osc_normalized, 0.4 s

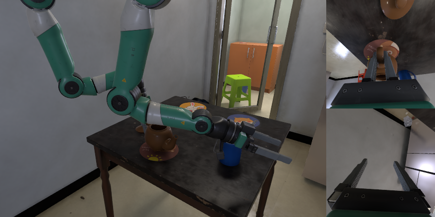R 98 -557 887, 25 -92 -31, 97 26 0, 80. L 174 -80 811, -16 -36 -92, 91 -42 0, 17. Base. Camera -527 -472 1245, 84 39 -39, 42 -91 0

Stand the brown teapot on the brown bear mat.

[0.000, 0.000, 0.000, 0.000, 0.000, 0.000, -0.99, -0.001, 0.002, -0.055, 0.000, 0.000, 0.000, 1.00, 0.000, 0.000, 0.000]
